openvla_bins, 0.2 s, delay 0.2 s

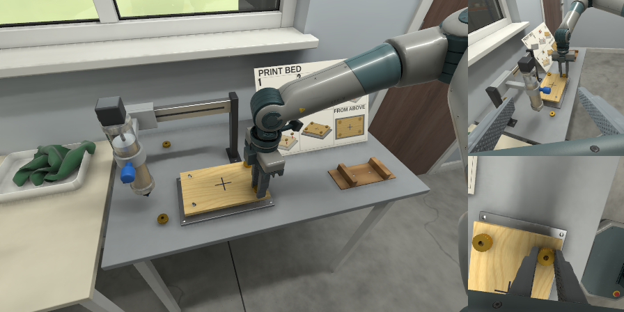R 69 92 649, -1 72 70, 32 66 -68, 27. L -385 4 256, 71 -7 71, 62 55 -57, 110. Base. Head -14 44. Camera 573, 0 -72 -70

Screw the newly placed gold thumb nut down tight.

128 128 128 128 129 128 84 128 128 128 128 128 128 219 128 128 128 128 128
